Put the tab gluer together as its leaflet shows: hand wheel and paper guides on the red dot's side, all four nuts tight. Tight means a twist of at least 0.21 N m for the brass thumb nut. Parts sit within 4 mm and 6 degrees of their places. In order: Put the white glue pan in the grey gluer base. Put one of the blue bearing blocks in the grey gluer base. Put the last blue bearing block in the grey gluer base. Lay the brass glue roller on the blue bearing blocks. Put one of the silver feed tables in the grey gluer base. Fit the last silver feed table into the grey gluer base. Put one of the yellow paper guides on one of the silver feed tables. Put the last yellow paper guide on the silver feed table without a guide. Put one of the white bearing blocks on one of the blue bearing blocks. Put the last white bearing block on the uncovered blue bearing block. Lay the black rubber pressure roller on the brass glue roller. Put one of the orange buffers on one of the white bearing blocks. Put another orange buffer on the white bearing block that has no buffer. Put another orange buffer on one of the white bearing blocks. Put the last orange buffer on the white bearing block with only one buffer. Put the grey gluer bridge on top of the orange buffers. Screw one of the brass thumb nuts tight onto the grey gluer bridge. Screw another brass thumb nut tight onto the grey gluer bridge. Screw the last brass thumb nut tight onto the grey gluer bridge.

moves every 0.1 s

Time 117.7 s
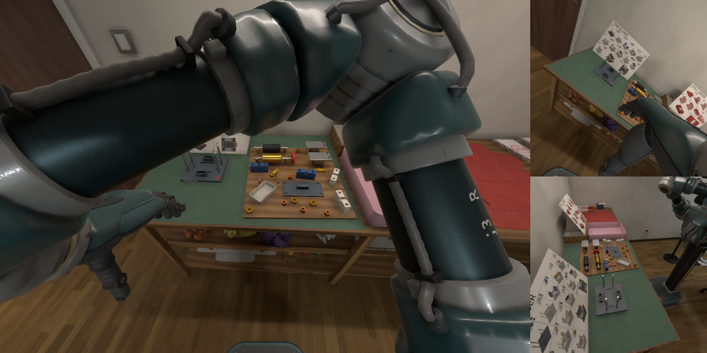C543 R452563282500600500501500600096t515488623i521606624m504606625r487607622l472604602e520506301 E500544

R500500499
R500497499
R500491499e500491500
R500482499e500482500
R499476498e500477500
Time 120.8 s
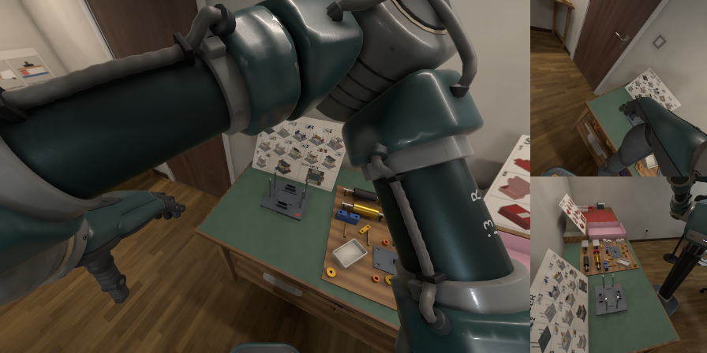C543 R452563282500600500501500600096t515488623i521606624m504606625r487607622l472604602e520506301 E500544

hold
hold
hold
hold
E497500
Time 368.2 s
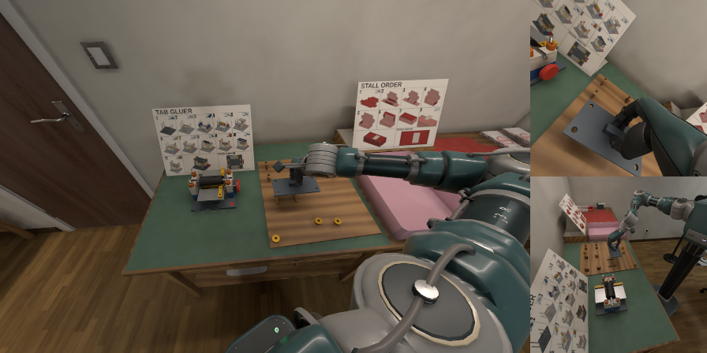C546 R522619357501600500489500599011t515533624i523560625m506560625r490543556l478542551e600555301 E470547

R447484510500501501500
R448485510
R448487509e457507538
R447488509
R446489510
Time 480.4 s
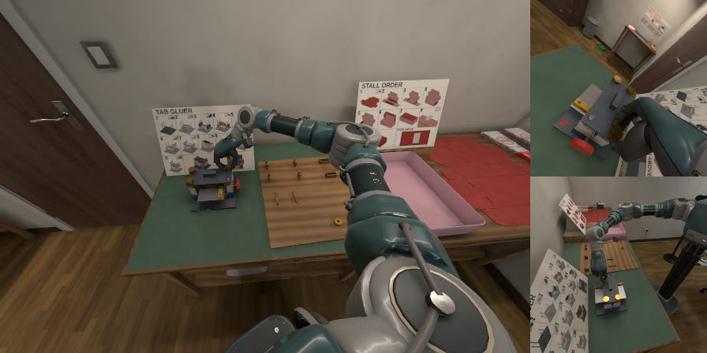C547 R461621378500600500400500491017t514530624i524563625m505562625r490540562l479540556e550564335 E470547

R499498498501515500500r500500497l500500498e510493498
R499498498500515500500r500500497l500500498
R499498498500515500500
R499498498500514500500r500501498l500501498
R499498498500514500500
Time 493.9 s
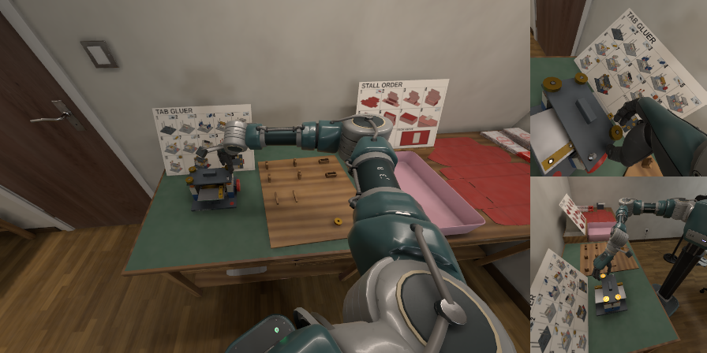C546 R461620378501600500443500582042t515518624i524575625m506576625r490540566l479539560e553559335 E470547

R501500499500459500500
R500498499500461500500
R500499499500464500500
R499498499500473501500
R499499499
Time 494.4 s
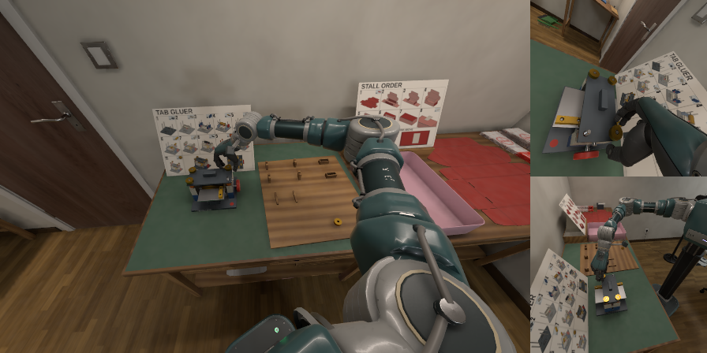C546 R461621378501600500407501536042t515518624i524575625m506576625r490540566l479539560e556559334 E470547

hold
hold
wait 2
R500500499501499500500
Rt500503500i500497500m500497500
R500500499t500508500i500492500m500491500
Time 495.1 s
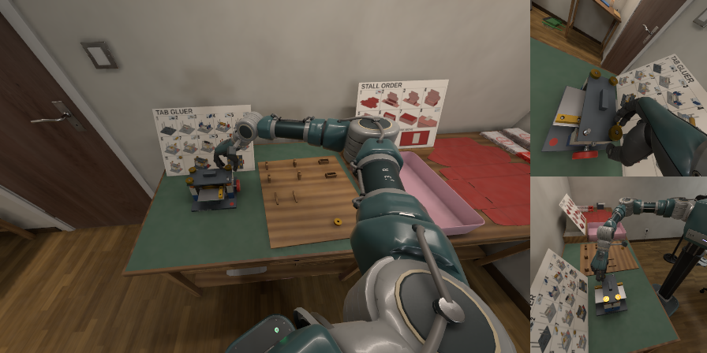C546 R461621378500600501406500535039t515520624i524573625m506574625r490540566l479539560e556559334 E470547

R500500499t500511500i500488500m500488500
Rt500511500i500488500m500488500
R500500498t500510500i500495500m500495500
R500500498t500505499i499497499m500497499r500500499e500498500
R500500498501501500500t502518493i498491496m500492495r500500497l500501498e501496500
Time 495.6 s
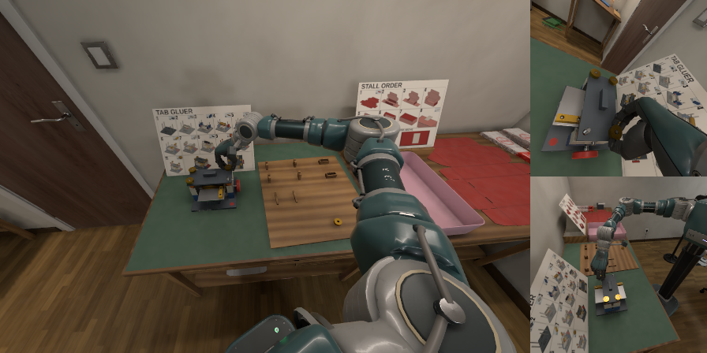C546 R462621378500600501406500535021t515529625i524565626m506564626r490540566l479539560e556559334 E470547

R500500498501507500500t504529487i498484494m499485492l501500497
R500499498500512500500t504532486i498483494m499484492r500500497l501500497
R500499498500515500500t505532486i497482494m499483493r500500497l501501497
R500499499500516500500m500483493r500500497l501500497
R500499499500516500500t508532486r500500497l500500498
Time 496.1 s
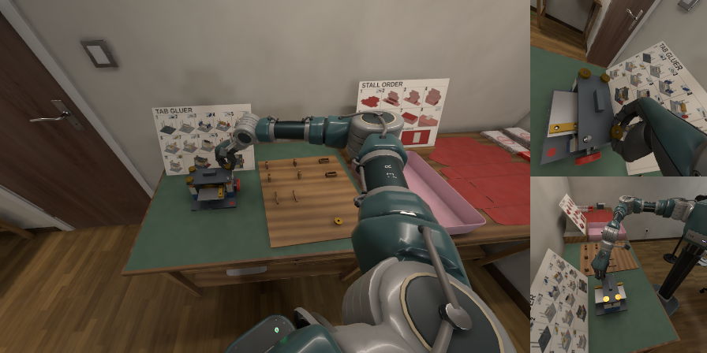C546 R462620378500600501417500555017t510531623i524563625m506564625r490540561l479539555e557556334 E470547

R500499499500515500500t510531487m500482492r500500497l500500498
R500499499500515500500t512532486l500500498
R500499500500516500500
R501499499500516500500t515532486i497485494r500501498l500501498
R501499500500515500500
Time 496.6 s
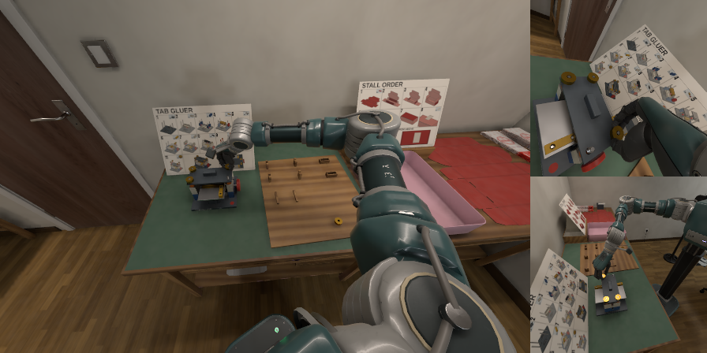C546 R461620378500600501434499575017t513531624i524560625m507565626r490541557l479540552e556556335 E470547

R502499501501510500500m499480491
Ri498487495r499501499l500501499
hold
Rm497479490r499502499
R502499500500502499500
R502499501500505499500
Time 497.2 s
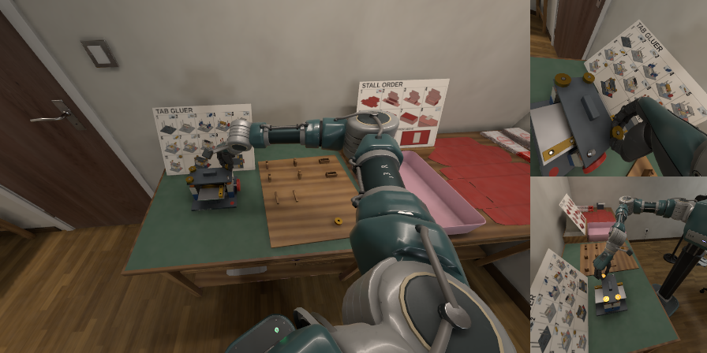C546 R461620378500600502439499579017t514531624i525560624m508566626r490542556l478541551e555556335 E470547

R503499501500508500500
R503499501500509500500
R503499501500509500500t512532485m497478489
hold
hold
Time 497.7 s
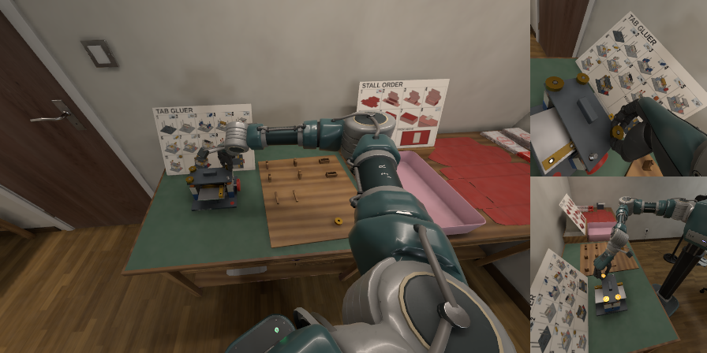C546 R462620378500600501448499585016t513532623i525560625m503564625r490543556l478541551e554557335 E470547

Rt512531486i496486495m502481491
hold
R502499501500502499500e497495501
R501499500500505499500i495484493e496498501
R501499500500508500500
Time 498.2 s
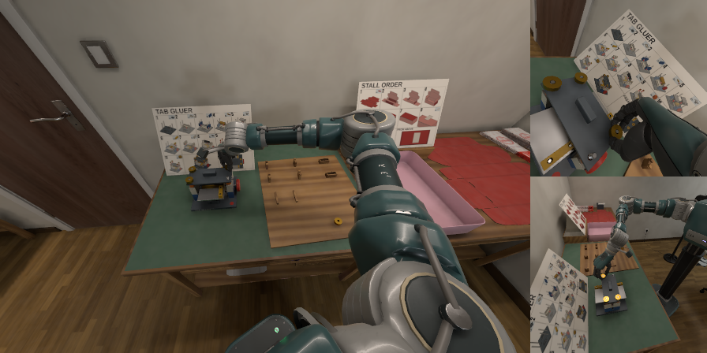C546 R462620378500600501449499586017t515531623i526562625m506564625r490543556l478541551e553556336 E470547

R501499500500509500500
R501499500500509500500
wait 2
R502499500t513530487
Rt507515496i497493498m499490497
Rt500499500i500501500m500499500
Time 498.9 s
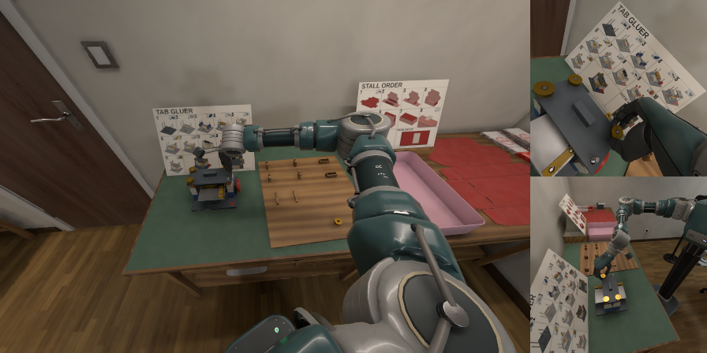C546 R462621378500600501458499591017t513531623i526562625m507565625r490543556l478541551e552557336 E470547

Rm500501500
Rt501499500i500502500m500501500
R501500499500501499500t501499500i499501500m500502500
Rt500497500i500501500m500504500
Rt501491500i499508499m500509499r500499502l500499501
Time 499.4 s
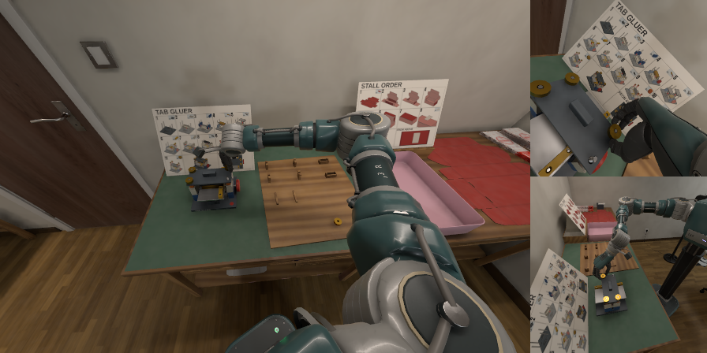C546 R462621378500600501460499592023t513528624i526566626m506567626r490543556l478541551e551557336 E470547

R499499498t501490500i498511499r500498506l500498505
Ri498508500m500505500r500499505l500499504
Rl501499506
Rr500500502
Rt501500501i500499500r500500502l501499504
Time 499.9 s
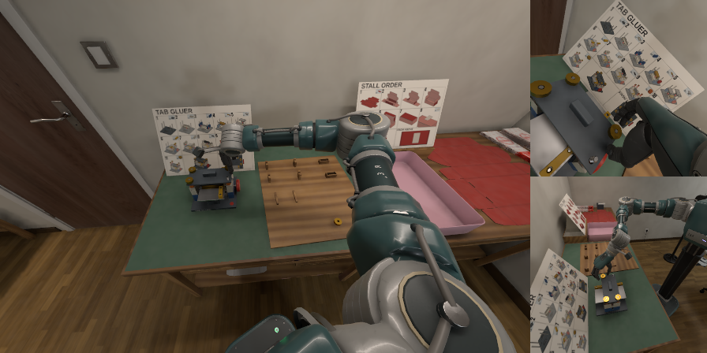C546 R462621378501600501460499592042t514518624i524576625m506575625r490541561l478539557e551557336 E470547

R500492498r500500502
R500481498r500500502
R510477494500496500500r500500502e515488497
R526482487500490500500e534490490
R542489482500485500500r500499501e551495482
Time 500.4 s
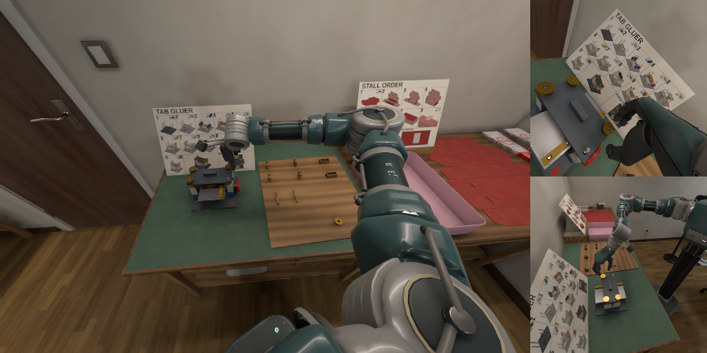C546 R467613376501600501454499589042t515518625i524575625m506575625r490541565l479539560e559553334 E470547

R550494480500483500500r500499501e557499475
R552499478500482499500e557501470
R552502478500482499500e554502465
R552504478499482500500
R552505477499482500500
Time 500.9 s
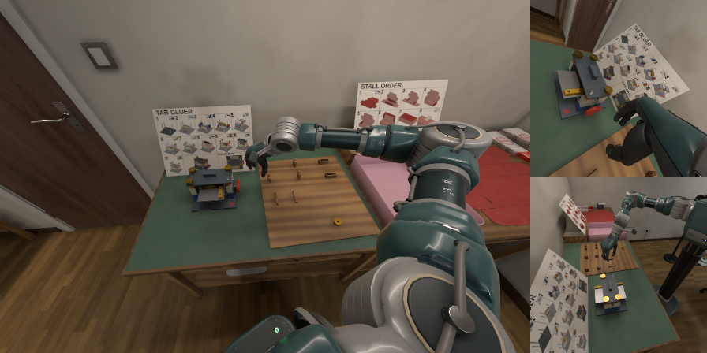C546 R494613365500600502428499570042t515518625i524575625m506575625r490540566l479539560e587554317 E470547

R552506477499482499500
R553507478499482499500
R553508478499482500500e532503454
R552509478500482500500e526503455
R552510477499482499500e521503458
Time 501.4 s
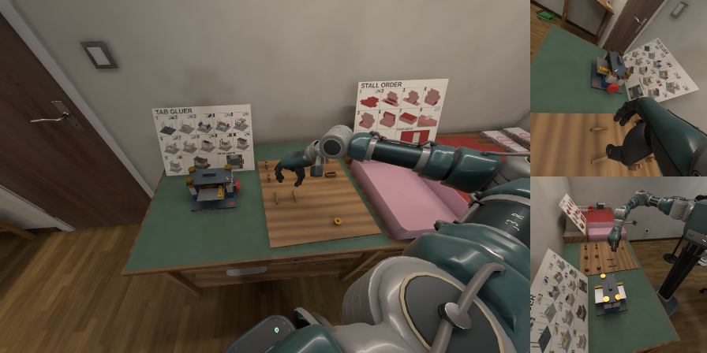C546 R518616354500600501411499546042t515518625i524575625m506575625r490540566l479539560e605554293 E470547

R552510478499482499500e517503460
R552512478499481500500
R551513478499481500500
R551515478499482499500
R549517480499482499500
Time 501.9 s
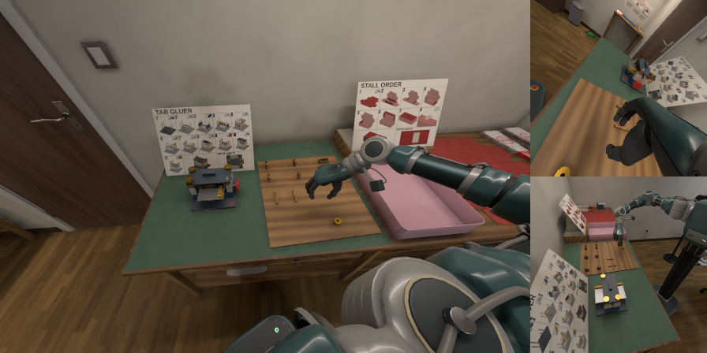C546 R548623342500600501401499511042t515518625i524575625m506575625r490540566l479539560e612555275 E470547

R543519482499484499500e503505485
R536520485500486499500
R525521490500489499500
R513522494499493499500
R504516498499496499500
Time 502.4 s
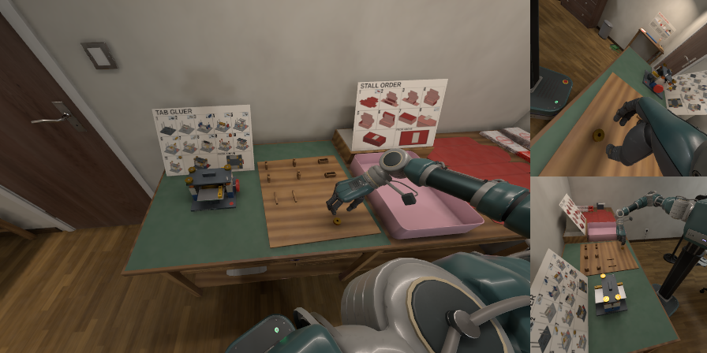C546 R564634335500600500401500488042t515518625i524575625m506575625r490540566l479539560e613557271 E470547

hold
hold
R499499499
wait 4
R499500500
hold
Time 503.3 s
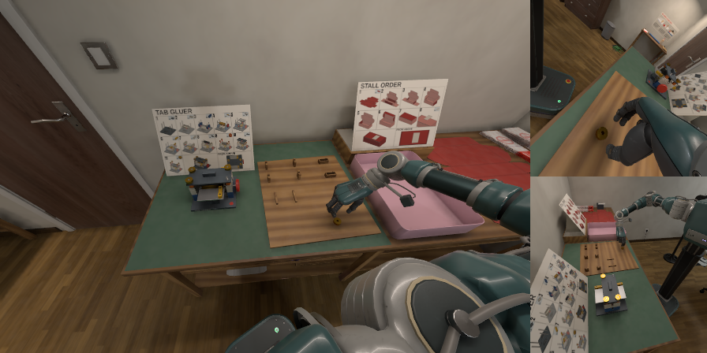C546 R565636335500600500401500487042t515518625i524575625m506575625r490540566l479539560e613557272 E470547

hold
R499500499t500501500m500499500
R498505496t500503499
R498510494t500508499i499497500m500496499r500500498l500501498
R498513493501501501500t500501500i500498500m500499500r500500501l500501500
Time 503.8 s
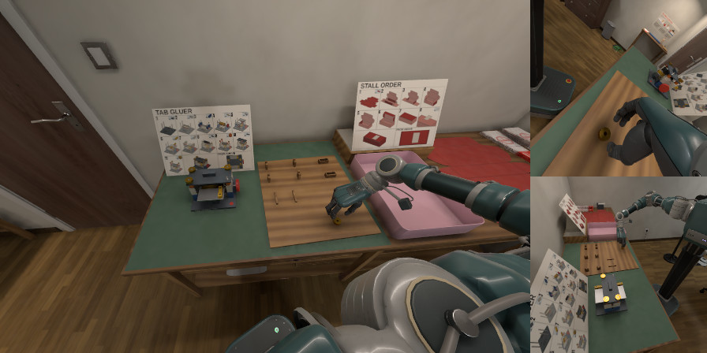C546 R564639334500600500401500487035t515523624i524574625m506573625r490540565l478539559e613557272 E470547

R498514492t500498500i500499500r500500501
R498516494
R499516498t500498500
R499513500
R499509500
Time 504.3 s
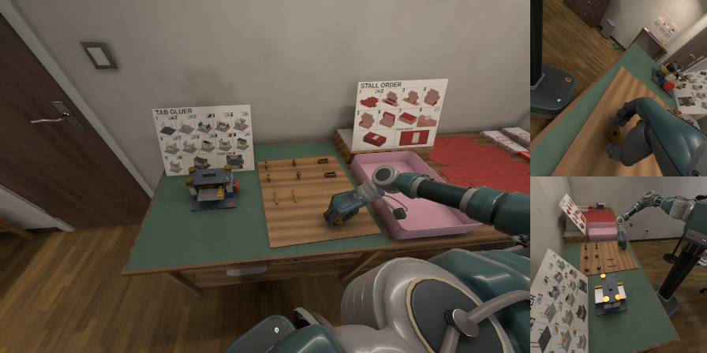C546 R564646332499600500401499488038t515520624i524573625m506573625r490540566l478540560e612557274 E470547

hold
hold
hold
Rt500505500i500495500m500495500
Rt500510500i500490500
Rt500504500i500496500m500495500
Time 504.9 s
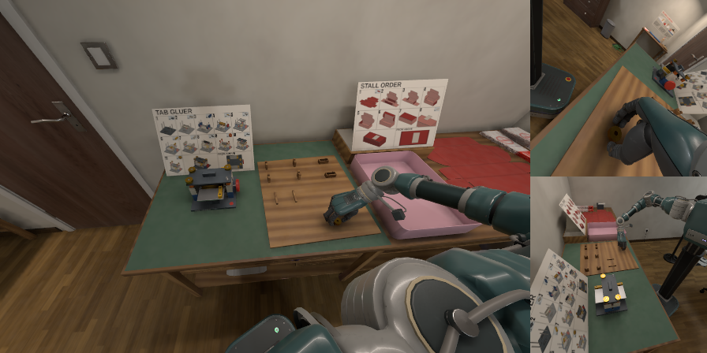C546 R564647332499600501401499488029t515525624i524568625m506570625r490540566l478540560e612557274 E470547

Rt500504500i500495500m500495500
Rt500504499m500497499
Rt502518495i499491498m500492497r500500498l501500498
Rt503529489i498485495m499488494r500500497
Rt503526490m499489495r500500497l501500497
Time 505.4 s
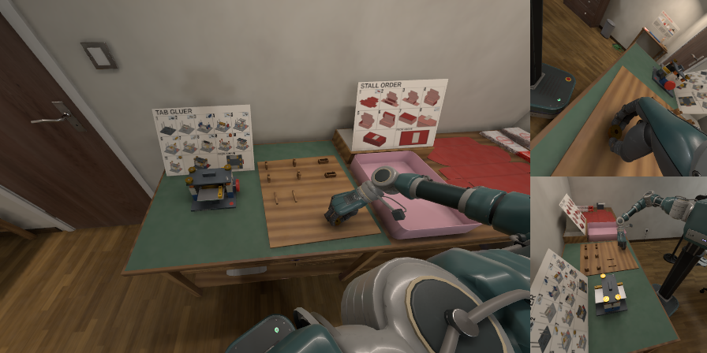C546 R564647332499600501401499488019t515531623i524565625m506564624r490540564l479540558e612557274 E470547

Rt503523492m500490496r500500497
Rt503516495i497488496m500493498r500500497l500500498
R499495499t503514496i498490497m500494498r500500497l500500498
R499487499t502509498i498493498m500497499r500500497l500500498
R498477499t502507498i499494498r500501497l500501498
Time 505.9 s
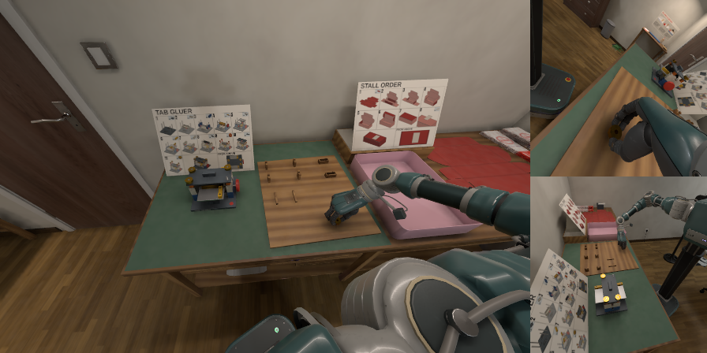C546 R564645332499600501401499488019t515530624i524565625m506564624r490540560l479540555e612557273 E470547

R494469500500499500500m500498500r500501497l500501498e502500491
R484465504499497500500t501507499i499494499m500499500l500501498e500502500
R470466509499496500500r500501498l500501498
R459469512500496500500t501508498m500498499
R453474514500496500500r500501499
